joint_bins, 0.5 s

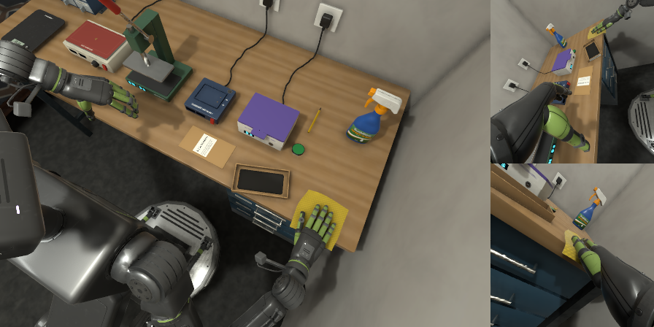R joints -40 30 55 122 72 -47 -20, 319 -505 724, 46 -3 -89, 89 -7 46, 30, tips 56 104 74, 27 144 97, 5 154 102, -18 145 98, -40 123 85. L joints 111 61 -68 133 -69 76 -155, 301 128 970, 2 -1 -100, -57 82 -2, 96, tips 15 12 123, 21 -106 124, 4 -106 125, -13 -107 122, -28 -104 102. Torso joints 221. Camera 143 -374 1545, 33 18 -93, 48 -88 0

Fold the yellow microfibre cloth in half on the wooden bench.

118 125 164 136 169 119 108 78 128 128 128 128 129 127 128 129 126 128 129 127 128 128 129 128 128 128 128 128 128 128 255 128 128 128 128 128 128 128 128 128 128 128 128 128 128 128 128
